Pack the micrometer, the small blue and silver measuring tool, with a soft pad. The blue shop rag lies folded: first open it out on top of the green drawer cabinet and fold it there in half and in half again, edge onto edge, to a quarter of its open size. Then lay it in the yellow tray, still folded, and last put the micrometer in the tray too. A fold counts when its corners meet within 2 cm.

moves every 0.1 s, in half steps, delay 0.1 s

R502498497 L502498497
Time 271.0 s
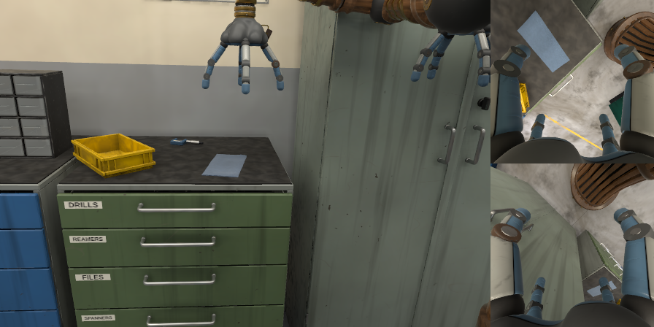C518 R643511492500600500400500494195t500390679i609500679m500609679r391500679e741457522 L499522509500600500600500507196t500610679i610500679m500390679r390500679e601463518

L501498498
L497498498501502503500
L491498499500504504500
L486500501501504505500e492524502
R501500498 L477500503502506508500e489536503
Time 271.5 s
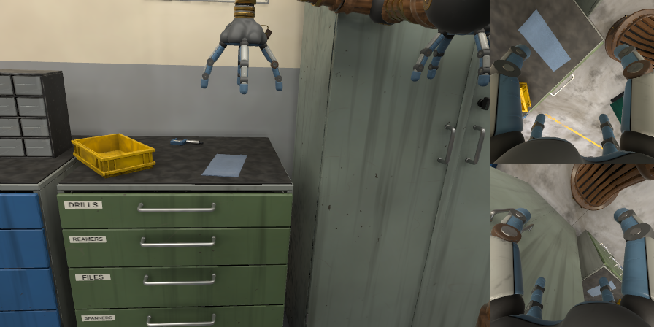C518 R643511492500600500400500494195t500390679i609500679m500609679r391500679e741457522 L497522509498600500600502505196t500610679i610500679m500390679r390500679e601466519

L469500505500510512500e489544503
L465502504499512513500e487546502
L459502505500512516500e486550501
L456502506498514518500e487558499
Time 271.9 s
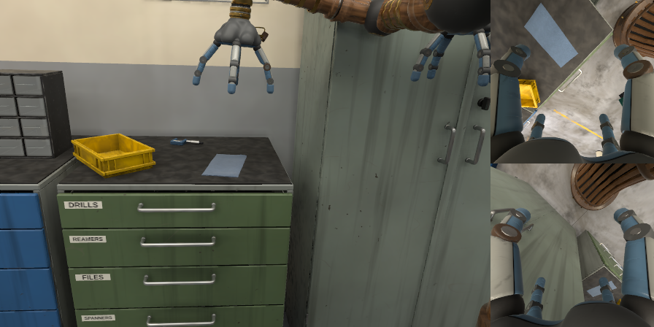C518 R643511492500600500400500494195t500390679i609500679m500609679r391500679e740458522 L489522511489599500599511497196t500610679i610500679m500390679r390500679e597475519

L455500508498518518500e483564497
L454504510497520520500e478570494
L453508511496522518500e479572492
L456506515496524518500e478570489
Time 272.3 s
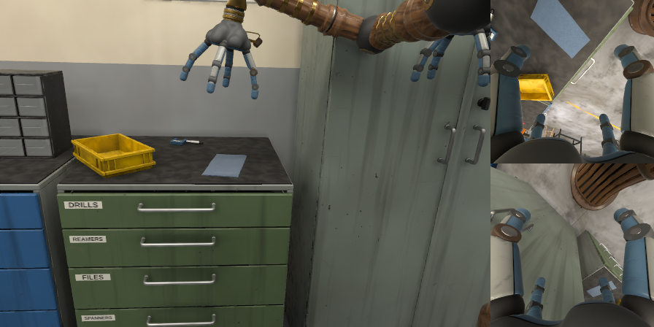C518 R643511492500600500400500494195t500390679i609500679m500609679r391500679e741457522 L478523514476597500596524482196t500610679i610500679m500390679r390500679e593490518

L457508516493524519500e481572486
L460512515493526519500e483574482
L463514518491526518500e480576479
L468516518491526515500e480574476
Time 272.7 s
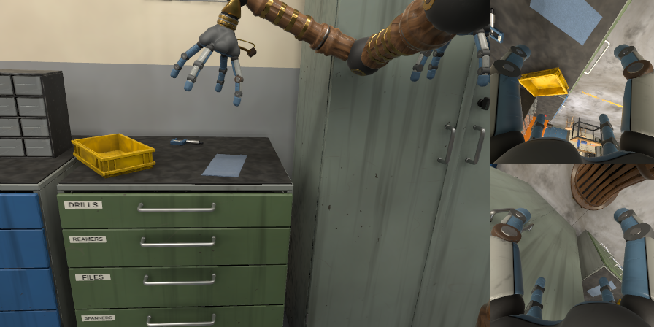C518 R643511492500600500400500494195t500390679i609500679m500609679r391500679e741457522 L468526518463593500586534463196t500610679i610500679m500390679r390500679e587505514

L472520518492526514500e482568475
L475522518492526514500e483564473
L481524516491526511500e486560473
L486524515492524509500e488554474
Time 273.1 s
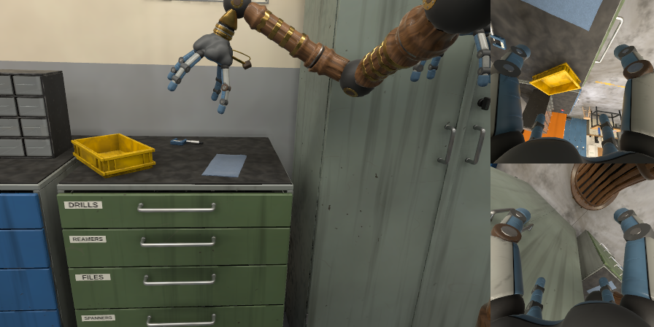C518 R643511492500600500400500494195t500390679i609500679m500609679r391500679e741457522 L461531523454589501573538443196t500610679i610500679m500390679r390500679e583519508

L489524514492520509500e490550475
L493522512493518507500e490542478
L495520509494516506500e491534480
L496516507495514504500e493526484
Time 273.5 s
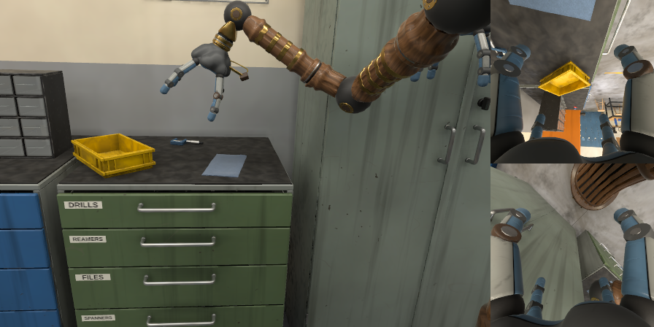C518 R643511492500600500400500494195t500390679i609500679m500609679r391500679e741457522 L458536526450586502561537430196t500610679i610500679m500390679r390500679e581529503

L498512503496510502500e494520487
L501506503499506502500
L503502499
hold
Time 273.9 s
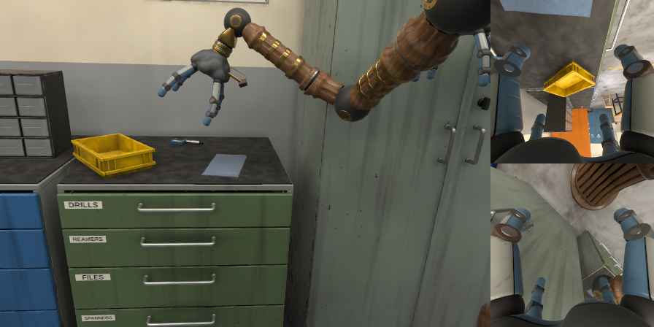C518 R643511492500600500400500494195t500390679i609500679m500609679r391500679e741457522 L457539528448586503556537425196t500610679i610500679m500390679r390500679e580532501

L502496497500500500500
hold
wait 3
L505496496
L505494496
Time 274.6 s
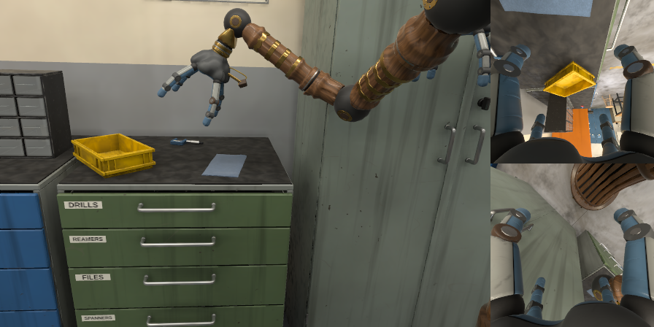C518 R643511492500600500400500494195t500390679i609500679m500609679r391500679e740457522 L457539527448586503556536425196t500610679i610500679m500390679r390500679e580532502

hold
hold
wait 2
L502496497
L499492497
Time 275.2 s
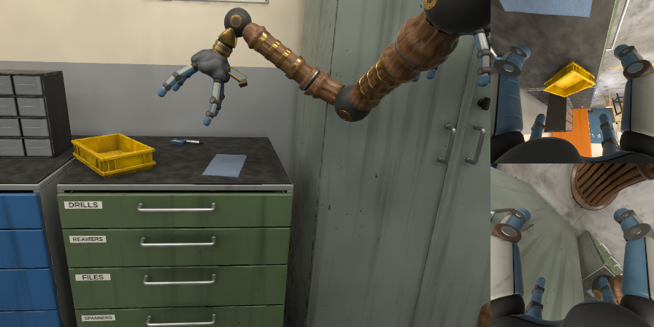C518 R643511492500600500400500494195t500390679i609500679m500609679r391500679e740457522 L457539527448586503556536425196t500610679i610500679m500390679r390500679e580532502

L497488498501500503500e492504498
L495484497501500505500e490508494
L492480498504500505500e488508493
L489476498504500505500e483506494
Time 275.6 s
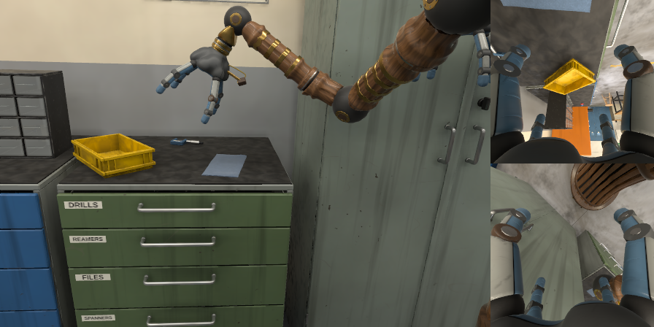C518 R643511492500600500400500494195t500390679i609500679m500609679r391500679e740457522 L455536528446584504555539426196t500610679i610500679m500390679r390500679e578533501

L486474496503500507500e479508492
L487470499505500508500e477508491
L485466498505500508500e476508490
L485464498504502509500e473510486
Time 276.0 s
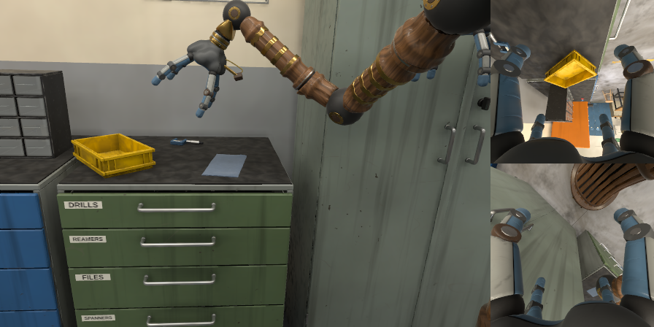C518 R643511492500600500400500494195t500390679i609500679m500609679r391500679e741457522 L451530527442581506553544427196t500610679i610500679m500390679r390500679e572534499

L484462500505502510500e470512484
L486462501505502510500e468514483
L487462499505504510500e468514480
L487462502505504510500e466514479
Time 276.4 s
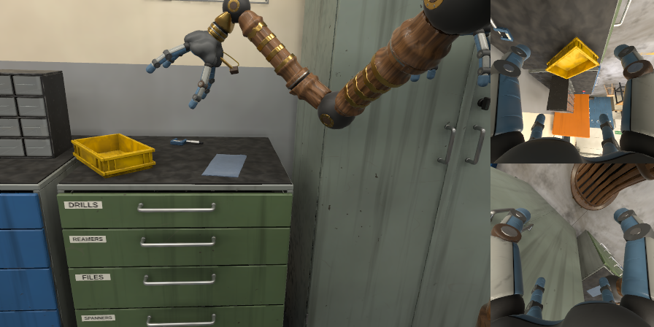C518 R643511492500600500400500494195t500390679i609500679m500609679r391500679e741457522 L447521528436576510548550428196t500610679i610500679m500390679r390500679e565537495

L491464504504504512500e465516476
L492466505503506511500e465518474
L497468505503506511500e464518471
L500474507504508509500e463520468
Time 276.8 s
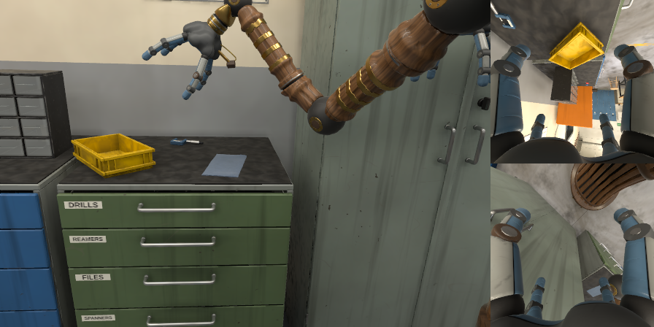C518 R643511492500600500400500494195t500390679i609500679m500609679r391500679e741457522 L445514530430570513541555427196t500610679i610500679m500390679r390500679e557541489

L503480511502510508500e463520465
L505486510500510507500e464520464
L510492511500510507500e467522461
L513498513500510507500e467522459
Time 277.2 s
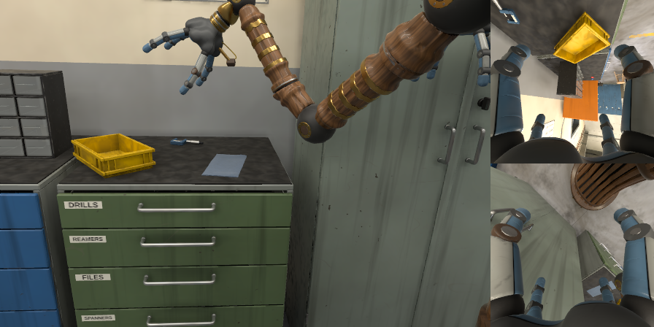C518 R643511492500600500400500494195t500390679i609500679m500609679r391500679e741457522 L446511533427566518533557425196t500610679i610500679m500390679r390500679e549545481

L516502517500512504500e467520459
L519504519501514503500e466516460
L520504521502516501500e464512459
L519502523503518499500e463508461
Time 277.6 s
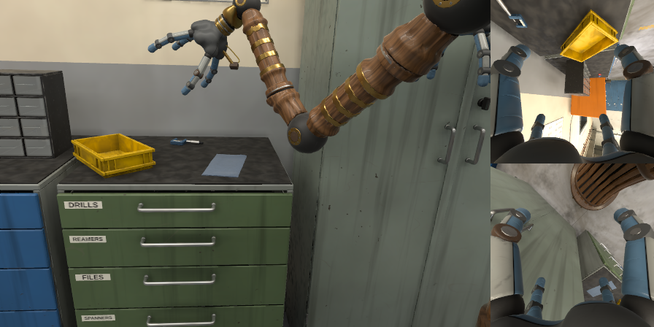C518 R643511492500600500400500494195t500390679i609500679m500609679r391500679e741458522 L449512538428564525524558422196t500610679i610500679m500390679r390500679e541549472

L519498523504520498500e461504464
L517494522504522498500e458500465
L515486521504522500500e456494464
L516482519503524502500e455490463
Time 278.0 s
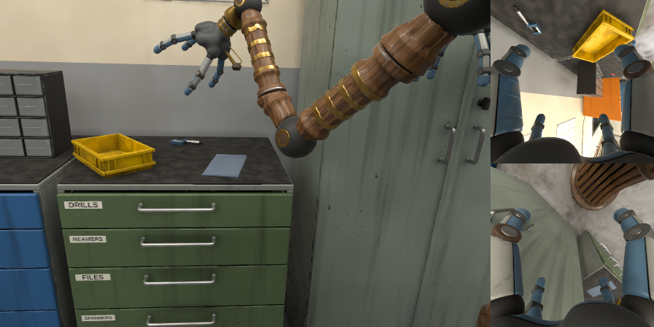C518 R643511492500600500400500494195t500390679i609500679m500609679r391500679e741458522 L453512544432564537512559420196t500610679i610500679m500390679r390500679e532549463

L517480515501526503500e454486465
L514480511498526503500e454484465
L514482508495528504500e453482462
L514486504494528506500e455484458
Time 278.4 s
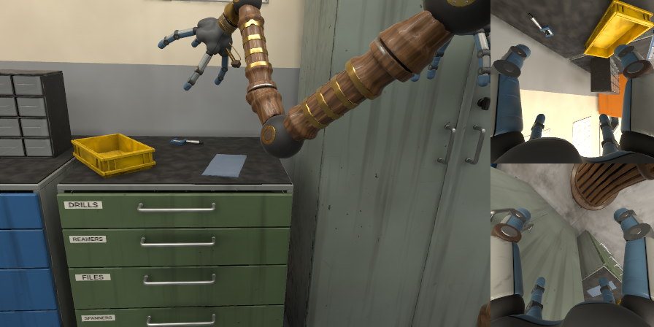C518 R643511492500600500400500494195t500390679i609500679m500609679r391500679e741458522 L456509548438563547495557418196t500610679i610500679m500390679r390500679e522546455

L514490499491528506500e456484457
L515494495490528508500e459484456
L516500493489528507500e461484453
L516508489487528506500e464484452
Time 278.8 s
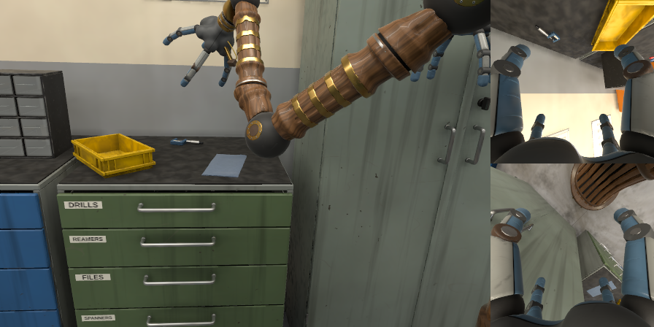C518 R643511492500600500400500494195t500390679i609500679m500609679r391500679e741458522 L460509548445564554475549417196t500610679i610500679m500390679r390500679e513543444

L517512487487526506500e466484451
L517518484488526504500e468486452
L518522483486524503500e473486453
L518526478486522503500e474484454
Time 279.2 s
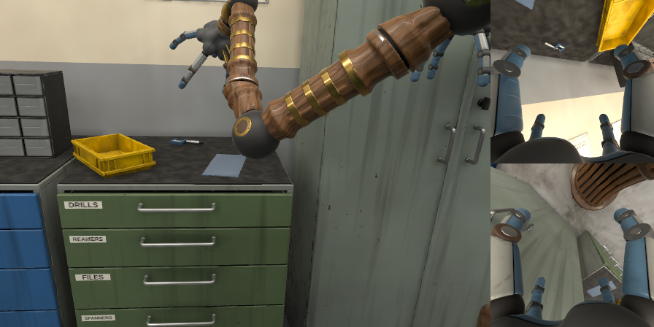C518 R643511492500600500400500494195t500390679i609500679m500609679r391500679e741458522 L463514545452567557457538418196t500610679i610500679m500390679r390500679e506541433

L517530475486522501500e475486452
L518534474487522499500e479486454
L518532471487520499500e482486456
L518534471487518499500e484486457
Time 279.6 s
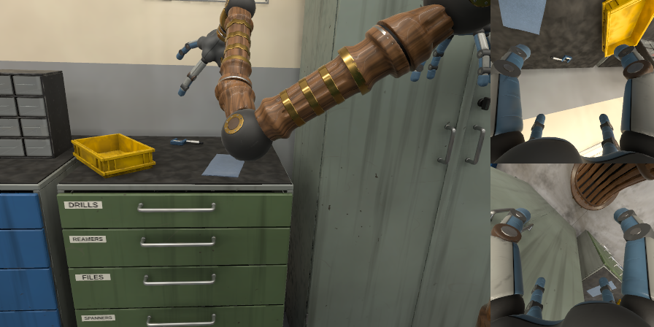C518 R643511492500600500400500494195t500390679i609500679m500609679r391500679e741458522 L467523540461573556444529422196t500610679i610500679m500390679r390500679e502539422

L518536471486518496500e485488460
L517536468486516496500e488488462
L517534468489514495500e490490463
L518532471490514496500e490490466
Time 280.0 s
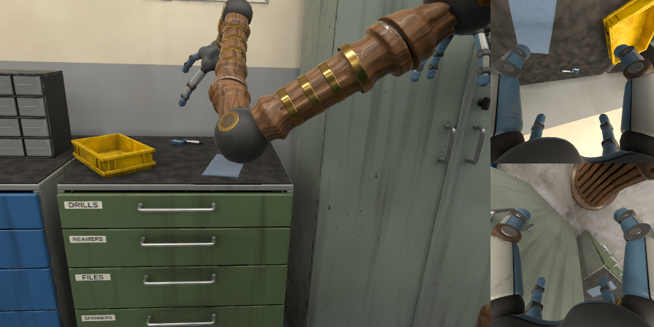C518 R643511492500600500400500494195t500390679i609500679m500609679r391500679e741458522 L471532534469579553436523427196t500610679i610500679m500390679r390500679e499537412

L516530470490514496500e493490470
L513528471490510494500e495490474
L514526473491508495500e496492476
L515524476493508496500e495492478
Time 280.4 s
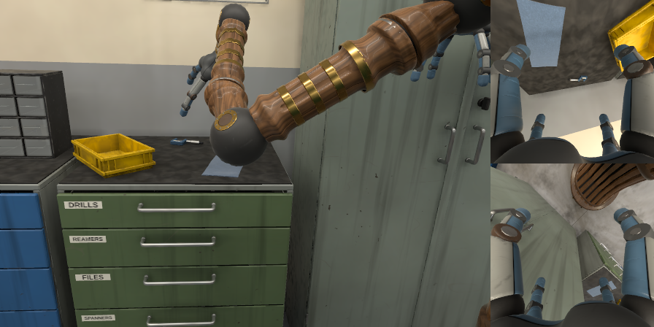C518 R643511492500600500400500494195t500390679i609500679m500609679r391500679e741458522 L474539528475583550430520431196t500610679i610500679m500390679r390500679e499535404

L512520477493508496500e496494484
L511516481495506497500e497494486
L509512485495504497500e496494491
L508508486497504498500e497496493
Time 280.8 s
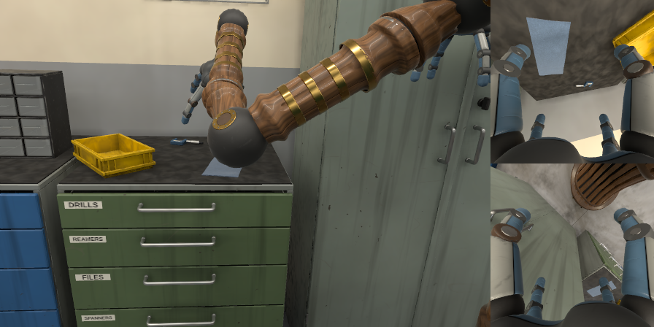C518 R643511492500600500400500494195t500390679i609500679m500609679r391500679e741458522 L476544524479586547428519434196t500610679i610500679m500390679r390500679e498534400

L506504490498504499500e498496496
L504502493498502499500
hold
hold
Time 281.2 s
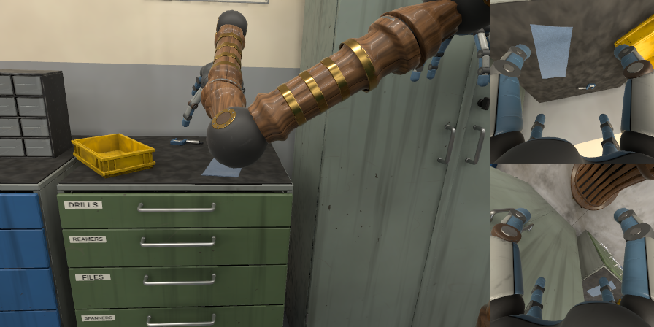C518 R643511492500600500400500494195t500390679i609500679m500609679r391500679e741458522 L477545522481587546427519435196t500610679i610500679m500390679r390500679e498534399

hold
R479514496502508504500t500505500i495500500m500495500r505500500 L504504498497500498500t500494500i494500500m500506500r506500500
R453528497503514507500t500511500i489500500m500489500r511500500 L505510499490502496500t500489500i489500500m500511500r511500500
R443534498503516507500t500511500i489500500m500489500r511500500 L504514500489502495500t500489500i488500500m500512500r512500500
R442532499503516507500t500509500i489500500m500489500r511500500 L504514500490502496500t500491500i489500500m500511500r511500500
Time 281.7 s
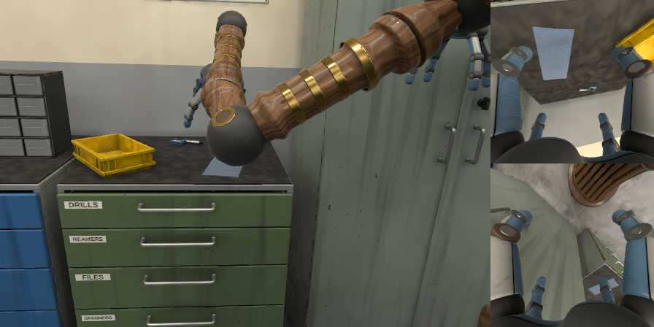C518 R636515492498600501400498501183t500398679i601500679m500601679r399500679e734460524 L478547522483589542426517435183t500601679i601500679m500399679r399500679e497533401

R444532499503516507500t500506500i489500500m500489500r511500500e454512510 L506512501490502496500t500494500i489500500m500511500r511500500
R447532498504516509500t500505500i489500500m500489500r511500500e458512507 L507512500489502495500t500495500i489500500m500511500r511500500
R447532495504516509500t500505500i489500500m500489500r511500500e454518507 L508512498490502496500t500495500i489500500m500511500r511500500
R447534495505516508500t500507500i489500500m500489500r511500500e449518506 L507512500489502498500t500493500i489500500m500511500r511500500
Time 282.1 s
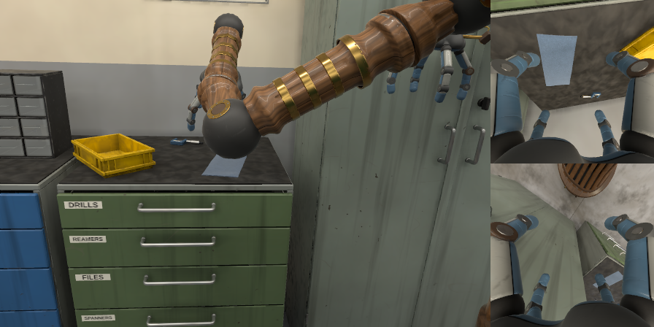C518 R622523493493600504401493513161t500407679i588500679m500588679r412500679e723462526 L478550523487593536426514434161t500593679i588500679m500412679r412500679e495530404

R444532499504518509500t500508500i489500500m500489500r511500500e453518504 L505512499488502497500t500492500i489500500m500511500r511500500
R444532499502518508500t500509500i489500500m500489500r511500500e451522503 L504512500489502495500t500491500i489500500m500511500r511500500
R445534497502516508500t500509500i489500500m500489500r511500500e448522501 L506514501490502496500t500491500i489500500m500512500r512500500
R444532496504516509500t500509500i489500500m500489500r511500500e451518500 L505514499490502496500t500491500i488500500m500512500r512500500
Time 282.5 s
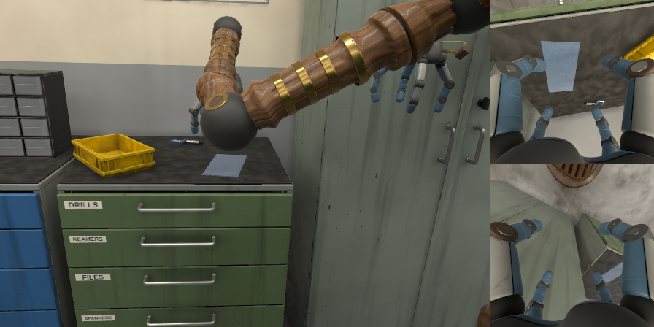C518 R609530493490599507404488526138t500417679i575500679m500575679r425500679e712466527 L479554523490596528425511435138t500583679i575500679m500425679r425500679e494528408

R445532497505516508500t500509500i488500500m500488500r512500500 L505512499490502496500t500491500i488500500m500512500r512500500
R445532497505516508500t500509500i488500500m500488500r512500500 L507512500490502496500t500491500i495500500m500505500r505500500
R444532499504516509500t500509500i488500500m500488500r512500500 L507512500489502495500t500491500i495500500m500505500r505500500
R445532497504516509500t500511500i487500500m500487500r513500500 L505512499489502495500t500489500i496500500m500504500r504500500
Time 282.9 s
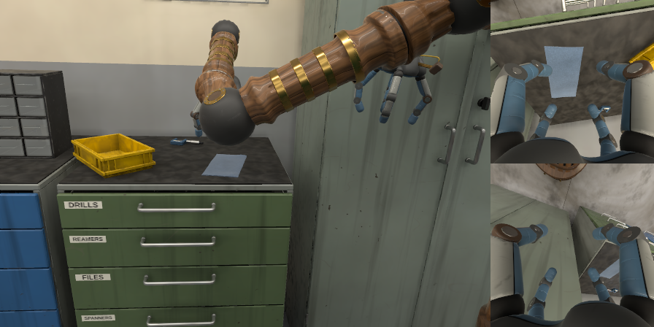C518 R596538493486598511409483538113t500429679i561500679m500561679r439500679e700471526 L480558523493598520424508435115t500571679i564500679m500437679r437500679e493526412

R445532497505516508500t500512500i487500500m500487500r513500500e450520493 L506514501489502498500t500498499i495500499m500505499r505500499e490480520
R445532497505516508500t500512500i487500500m500487500r513500500e449518492 L507514500489502498500t500488498i480500496m500520496r520500496e488472516
R444532499504516509500t500513500i494500500m500494500r506500500e450522490 L505512499490502496500t500496500i499500500m500501500r501500500e488472516
R444532499504518509500t500513499i494500499m500494499r506500499 L505512499490502496500t500491499i491500498m500509498r509500498e489474519
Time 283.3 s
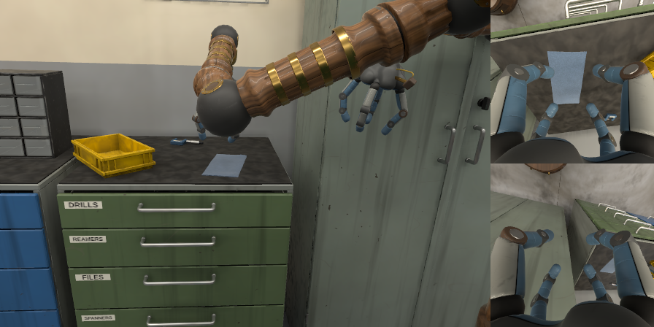C518 R583546493483597516416477548083t500443679i546500679m500546679r454500679e689475525 L481561523496599512423504436093t500561678i552500677m500448677r448500677e491521415

R444532499504518509500t500513500 L505512499490502496500t500501501i509500502m500491502r491500502e489474522
R444532496503516507500t500506498i487500496m500487496r513500496 L506512501489502495500e491474523
R445532497503516507500t500501500i499500500m500499500r501500500 L506512501490502496500e492474525
R450530498505514508500t500503499i498500499m500498499r502500499 L505512499490502496500e494478522
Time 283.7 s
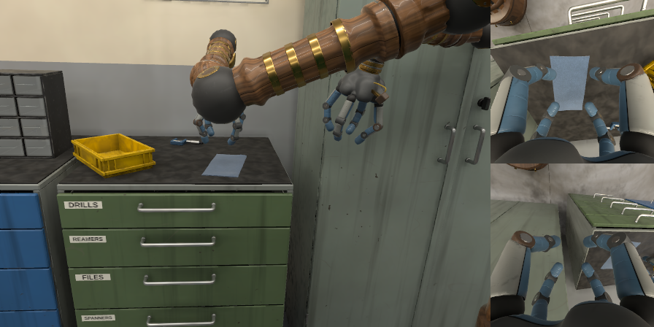C518 R569553493481596520424473559062t500456678i538500677m500538677r462500677e677480521 L482565523499600504423501437097t500559679i558500679m500443679r443500679e489516419

R471518498503508507500t500512497i489500496m500489496r510500496 L504506498e496486514
R492504498t500501500i503500501m500503501r497500501
Rt500498501
hold
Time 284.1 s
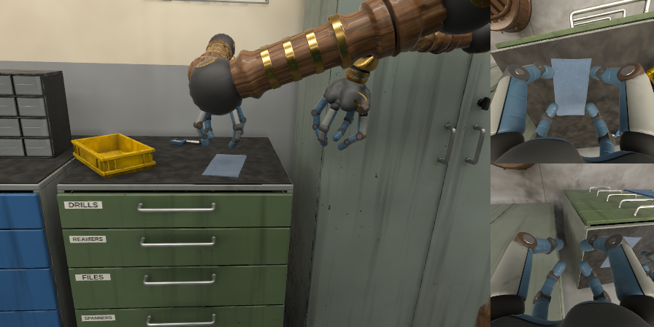C518 R564557493479595522428470562055t500461677i536500677m500536677r464500677e674482520 L482567523500600500422500437099t500560679i559500679m500441679r441500679e488514420

hold
hold
R502496497
L501500498
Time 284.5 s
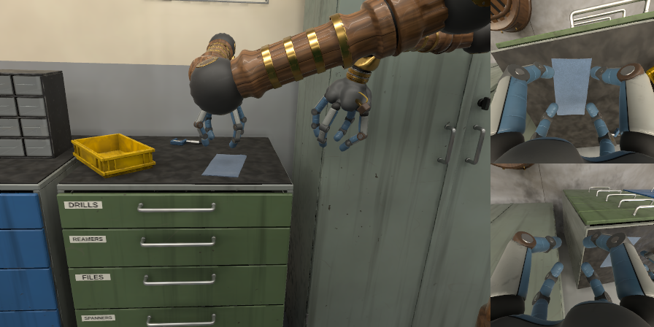C518 R564557493479595522428469562064t500458678i542500679m500542679r458500679e674482520 L482567523500600500422500437099t500560679i559500679m500441679r441500679e488514420

L501498498
hold
hold
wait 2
R502500497e497500498 L503500499e503496507
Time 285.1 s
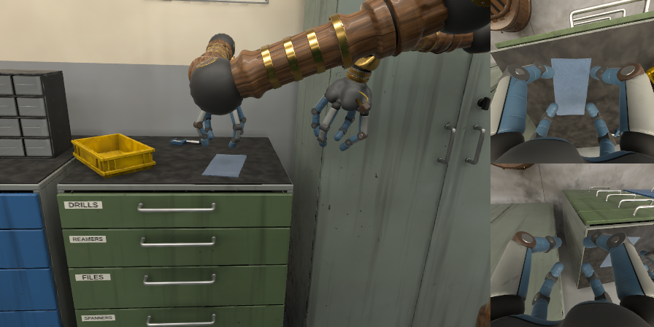C518 R564557493479595522428469562064t500458678i542500679m500542679r458500679e674482520 L482567523500600500422500437099t500560679i559500679m500441679r441500679e488514420

Re495498497 Le503492507
Re495494497 Le504490505
R504500498e497490498 Le507488504
Re498488496 L502498497e508482502
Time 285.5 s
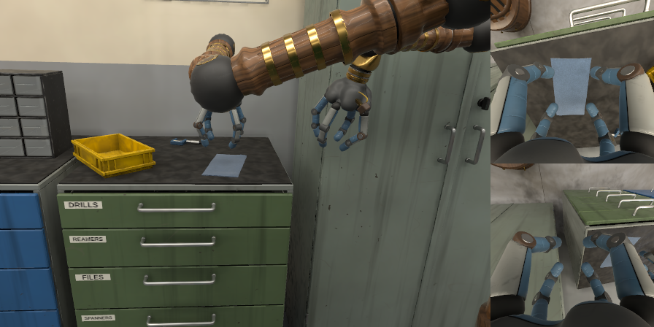C518 R564557493479595522428469562064t500458678i542500679m500542679r458500679e674480520 L482567524500600500422500437099t500560679i559500679m500441679r441500679e489512420

Re496488495 Le508480502
Re496486495 Le509480505
Re496484495 Le509478505
Re496484495 L504498498e509478505
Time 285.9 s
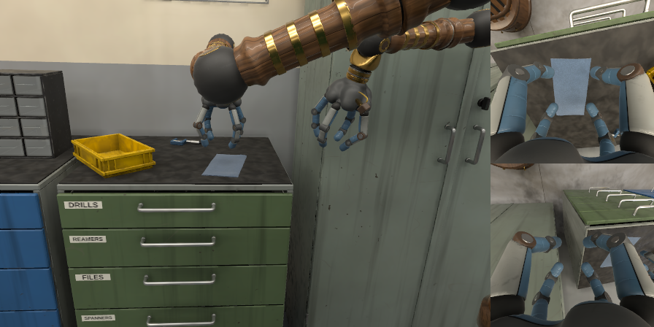C518 R564557493479595522428469562064t500458678i542500679m500542679r458500679e674476519 L482567523500600500422500437099t500560679i559500679m500441679r441500679e491507420

Re496484495 Le509478505
Re496486495 Le509480505
Re496488495 Le507482507
Re496490495 L504496498e506486506
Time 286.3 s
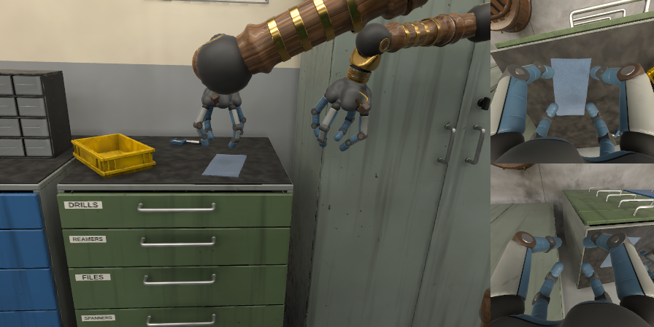C518 R564557493479595522428469562064t500458678i542500679m500542679r458500679e674473518 L482567523500600500422500437099t500560679i559500679m500441679r441500679e492503419

R503496499 Le503488507
hold
hold
hold
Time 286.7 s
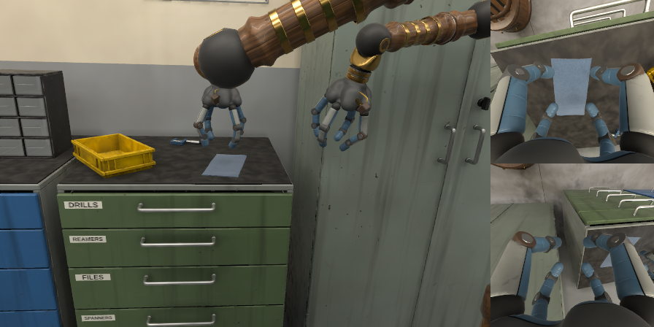C518 R564557493479595522428469562064t500458678i542500679m500542679r458500679e674472518 L482567523500600500422500437099t500560679i559500679m500441679r441500679e493501419

hold
L507524530500502500500
L515550563
R503498499 L520562575500502500500
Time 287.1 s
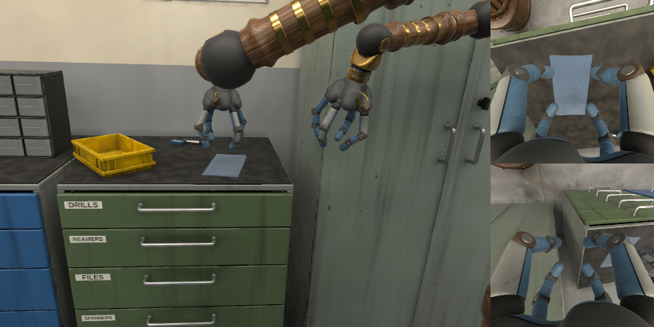C518 R564557493479595522428469562064t500458678i542500679m500542679r458500679e674472518 L483571528501600500422501438099t500560679i559500679m500441679r441500679e493502422

L518560570
L513546541501502503500
L505530510e511504521
L503524495e507504507
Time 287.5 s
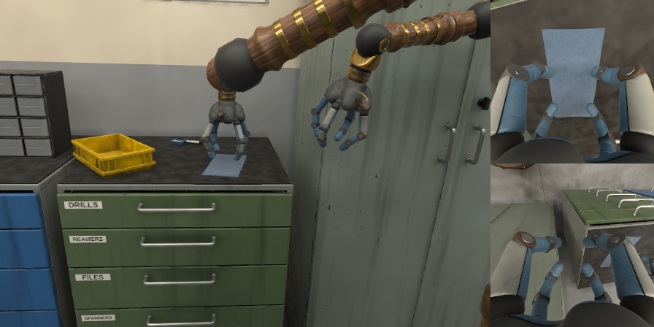C518 R564557494479595522428469562064t500458678i542500679m500542679r458500679e674471518 L485584541500600499421500439099t500560679i559500679m500441679r441500679e498504437

L503524495
L502526497
L503524499
L503514499
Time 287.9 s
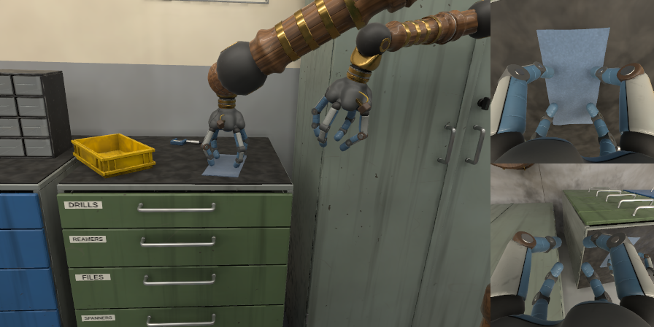C518 R564557493479595522428469562064t500458678i542500679m500542679r458500679e674471518 L485590540500600500421500439099t500560679i559500679m500441679r441500679e500507437

L503502499
hold
hold
Lr498500500
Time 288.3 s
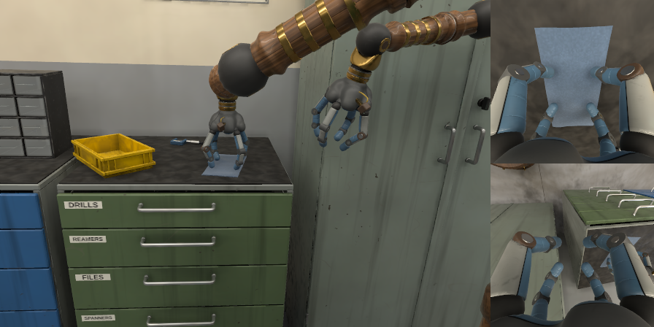C518 R564557493479595522428469562064t500458678i542500679m500542679r458500679e674471518 L486591540500600500421500439099t500560679i559500679m500441679r441500679e500507437

hold
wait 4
L502502497
L502508497
Lr499499501
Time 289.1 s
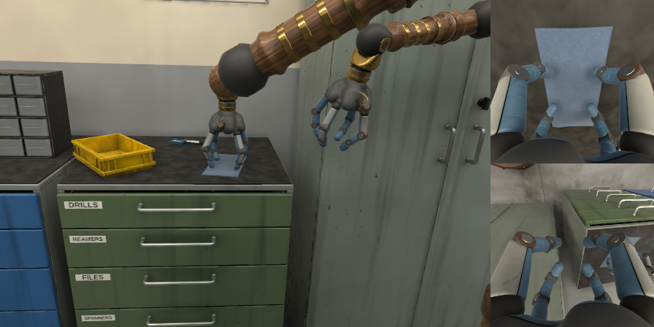C518 R564556493479595522428469562064t500458678i542500679m500542679r458500679e674471518 L485591540500600500421500439099t500560679i559500679m500441679r441500678e500507437

hold
Lm500499500
hold
L505506496498498499500r498500501
L512502488498484499500
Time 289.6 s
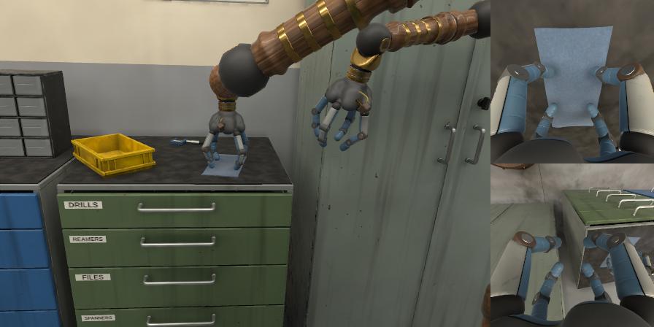C518 R564557493479595522428469562064t500458678i542500679m500542679r458500679e673471518 L485591540500600500421500439100t500560679i559500679m500440679r441500679e501507437

L519500481498472499500
L521500478498466499500i501500500
L521500478498464499500
L521500478498464499500r501501501e508516491
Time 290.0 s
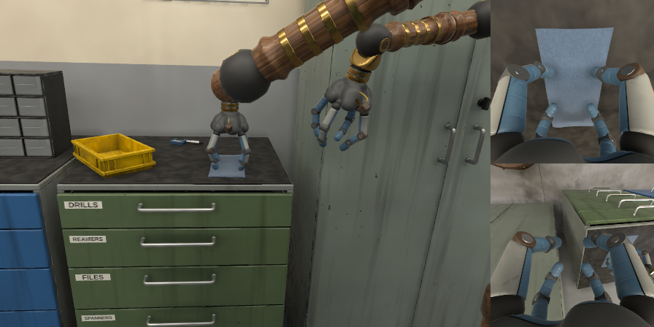C518 R564557493479595522428469562064t500458678i542500679m500542679r458500679e674471518 L489591537499600500436500423100t500560679i560500679m500440679r439499679e502512432

L521500480498466499500r501501500e506512490
L520500479498466499500
L520500479499464497500r501501500
L520500479499464497500r501501500
